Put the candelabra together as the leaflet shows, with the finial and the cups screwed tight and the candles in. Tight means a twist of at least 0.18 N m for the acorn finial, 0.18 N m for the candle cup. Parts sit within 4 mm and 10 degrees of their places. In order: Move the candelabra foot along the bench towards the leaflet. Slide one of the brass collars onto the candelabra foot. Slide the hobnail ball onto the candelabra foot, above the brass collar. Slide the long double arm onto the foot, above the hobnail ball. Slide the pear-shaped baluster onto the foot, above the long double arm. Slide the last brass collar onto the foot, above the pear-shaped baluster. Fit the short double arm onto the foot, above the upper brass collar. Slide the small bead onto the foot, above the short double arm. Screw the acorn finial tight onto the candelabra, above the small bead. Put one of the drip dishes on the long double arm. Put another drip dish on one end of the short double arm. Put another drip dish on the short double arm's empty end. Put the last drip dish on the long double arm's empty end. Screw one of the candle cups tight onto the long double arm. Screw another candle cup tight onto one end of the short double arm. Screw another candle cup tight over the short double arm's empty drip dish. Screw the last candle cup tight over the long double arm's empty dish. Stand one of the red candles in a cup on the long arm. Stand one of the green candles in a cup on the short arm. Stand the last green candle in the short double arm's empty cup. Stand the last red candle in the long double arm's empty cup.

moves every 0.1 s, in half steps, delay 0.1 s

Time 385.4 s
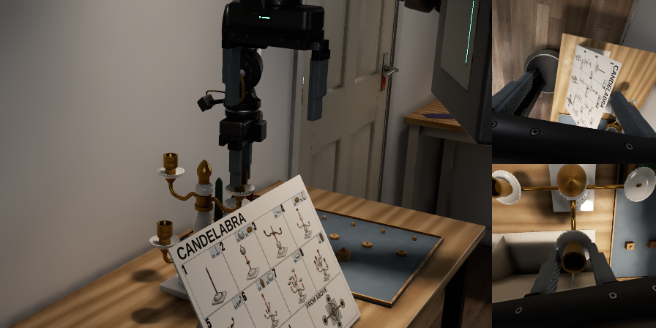C517 R498612575500600500526500597039e512506623 L507551469500600500417500555110e538468417

R500500500500384500500e500490493
R500500500500382500500
R500500500498382501500e501496502
R500500500498382501500e501504504
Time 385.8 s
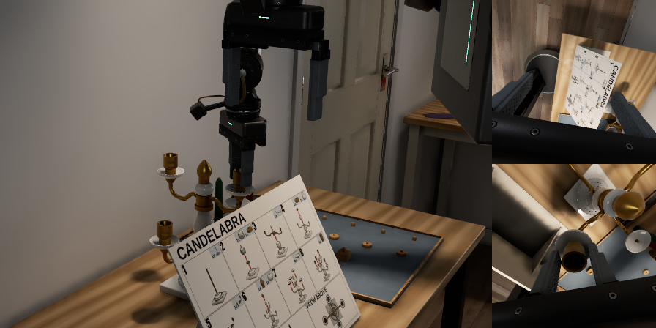C517 R498612575500600500447500585039e512503621 L507551469500600500417500555110e538468417

R501500502500384500500
R500500500500382500500e500500500
R500498500500382500500e501502504
R500500500500382500500
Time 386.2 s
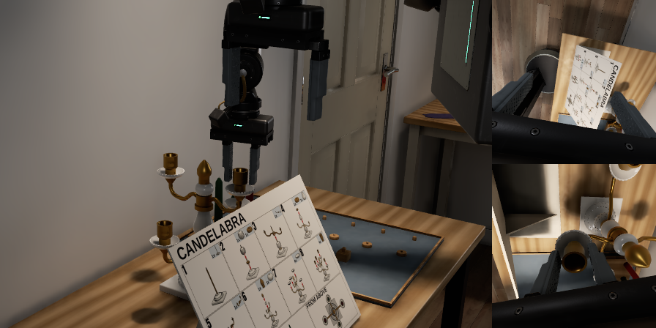C517 R498612575500600500402500520039e512503621 L507551469500600500417500555110e538468417

R498498501500382500500e501500504
R500500500500382500500
R501500502500384500500
R500500500500384500500
